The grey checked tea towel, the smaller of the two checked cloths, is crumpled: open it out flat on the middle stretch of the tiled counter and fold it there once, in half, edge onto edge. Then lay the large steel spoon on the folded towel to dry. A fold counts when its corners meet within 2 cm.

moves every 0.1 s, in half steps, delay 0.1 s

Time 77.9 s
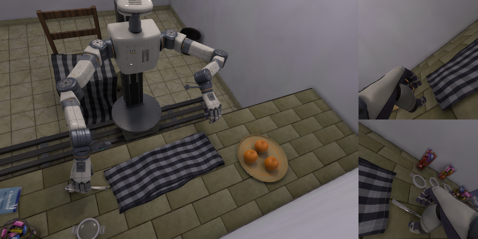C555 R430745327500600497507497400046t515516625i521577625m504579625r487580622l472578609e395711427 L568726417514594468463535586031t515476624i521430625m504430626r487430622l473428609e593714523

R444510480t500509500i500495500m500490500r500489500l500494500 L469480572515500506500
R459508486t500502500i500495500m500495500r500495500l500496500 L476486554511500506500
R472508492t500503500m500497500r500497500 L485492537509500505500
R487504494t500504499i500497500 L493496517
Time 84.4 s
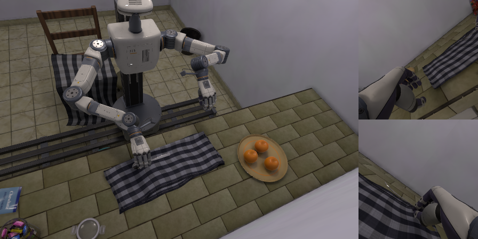C555 R497744352526579444532439428000t514542623i521549625m504548624r487547621l472549610e399727427 L563722430510597476461526589031t515476624i521430625m504430626r487430622l473428609e594711527

R515536504496498499500m500496498
R506534501
R502526498i498490496
R500518498
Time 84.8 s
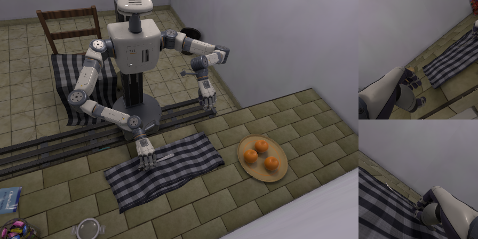C555 R502751353528577442533436431000t514542623i522549625m504548624r487547621l472549610e402732428 L563722430510597476461526589031t515476624i521430625m504430626r487430622l473428609e594711527

R500508498
Rt503513495
hold
hold
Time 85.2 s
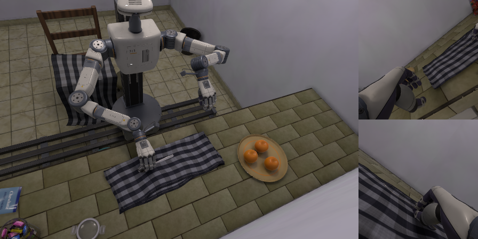C555 R502753353528577442533436431000t514542623i521549625m504548624r487547622l472549610e402734428 L563722430510597476461526589031t515476624i521430625m504430626r487430622l473428609e594711527

R500500502498500502500
R502502502497500507500
R502504502496500511500e506490497
R504504501494500513500
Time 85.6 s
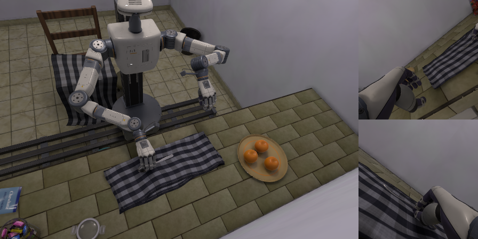C555 R502753353527577441534436431000t514542623i521549625m504548624r487547622l472549610e402734428 L563722430510597476461526589031t515476624i521430625m504430626r487430622l473428609e594711527

R504504501494500515500
R504506501494500513500t502510496i500492497m500497499
R500502502495500509500t501503499i500497499m500499500
R500500502497500507500t500499500i500501500m500501500r500501500l500501500
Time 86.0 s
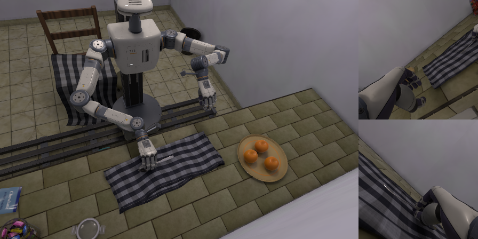C555 R502754353519576438541436435000t514542623i521549625m504548625r487547622l472549610e404732427 L563722430510597476461526589031t515476624i521430625m504430626r487430622l473428609e594711527

R498496502t500497500i500504501m500504500r500504500l500504500
R500494502t500496500i499505500m500506500r500506500l499505500
R498494500t501484501i500521501m500520502r499519500l499519501
R500494502t501487501i501519501m500517501r500517501l500516500
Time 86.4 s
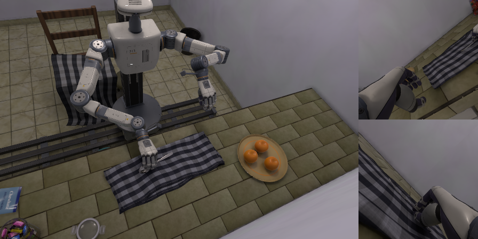C555 R502754353517576437542437435000t514537623i521550626m504553625r487552621l472554610e404731427 L563722430510597476461526589031t515476624i521430625m504430626r487430622l473428609e594711527

R498494502i500515499m500513500r501511500
R498494502t501497500r501507500l501506499
R498494502i500502499l501504499
R499494504r500503500
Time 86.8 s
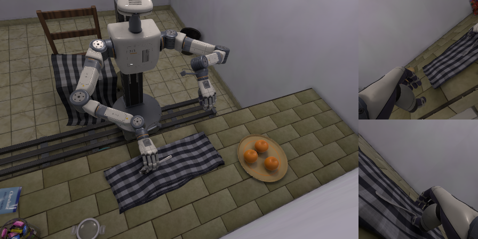C555 R502753354517576437542437435029t515525624i521569626m504569625r488568622l472570609e404731427 L563722430510597476461526589031t515476624i521430625m504430626r487430622l473428609e594711527

R495494509
R492492515
R489484522
R490474526e482480499
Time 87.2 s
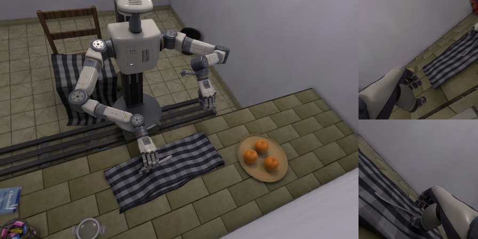C555 R501751356517576437542437435030t515524624i521569625m504569625r488570622l473572609e402730427 L563722430510597476461526589031t515476624i521430625m504430626r487430622l473428609e594711527

R490460524
R492452524
R493458517
R494470511
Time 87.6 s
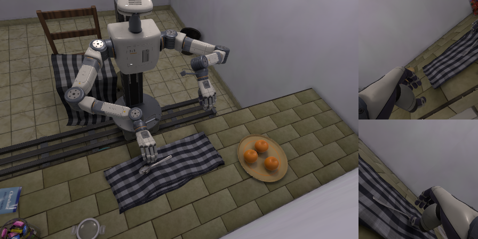C555 R499744361517576437542437435030t515524624i521569625m504569625r488570622l473572609e399726427 L563722430510597476461526589031t515476624i521430625m504430626r487430622l473428609e594711527

R499486504
R500494502
hold
R500500500
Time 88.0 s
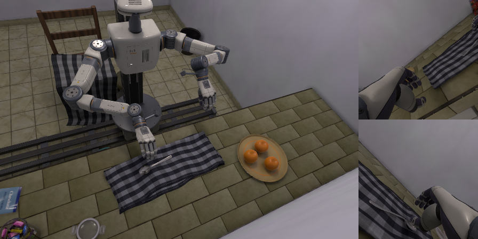C555 R498740362517576437542437435030t515524624i521569625m504569625r488570622l473572609e398725427 L563722430510597476461526589031t515476624i521430625m504430626r487430622l473428609e594711527

R498500500
R493496507504502501500
R484488515508502501500
R472476529514502500500
R460466541520502501500
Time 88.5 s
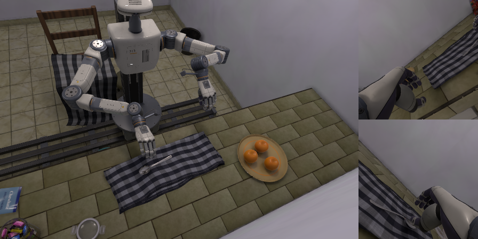C555 R497739364516578439542439433030t515524624i521569625m504569625r488570622l473572609e397724427 L563722430510597476461526589031t515476624i521430625m504430626r487430622l473428609e594711527

R448456555527504502500e457456507
R438452560531504503500 Le500494502
R435450565533504505500
R435448565533504503500
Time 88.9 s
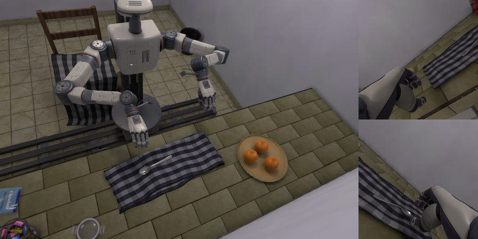C555 R485730376514589456541454421030t515524624i521569625m504569625r488570622l473572609e385713429 L563722430510597476461526589031t515476624i521430625m504430626r487430622l473428609e594711527

R442458558529504504500
R452462546525504502500
R467474533519502503500
R477482524512502502500
